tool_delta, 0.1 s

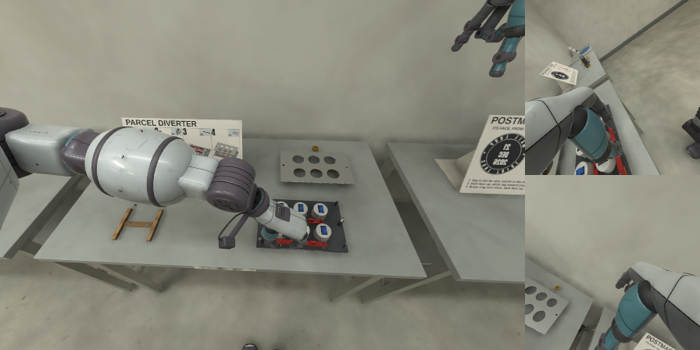R 492 171 504, 0 100 0, 4 0 100, 85, tips 21 -14 152, 22 129 153, 8 54 93. L 56 525 202, 0 100 0, -100 0 5, 17, tips 21 -32 153, 23 -84 154, 9 -54 93. Base. Head 3 50. Camera 662, 0 77 64, 100 0 0

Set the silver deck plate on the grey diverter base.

R501500500500500500499t500500500i500500500m500500500 L500500500500500500501t500500500i500500500m500500500 B486532500
